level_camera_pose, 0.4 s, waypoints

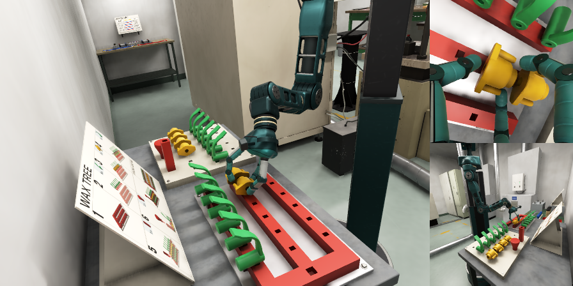R 26 452 653, -45 88 -13, -32 -2 95, 57, tips 0 -38 152, 31 18 152, -31 18 152. Base. Camera 1369, -6 44 90, 99 13 0
R506613413455588487468498595057t500500500i500500500m500500500 B500500500

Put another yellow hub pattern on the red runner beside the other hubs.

R507610414456589487468498595062t500498500i503502501m497502501
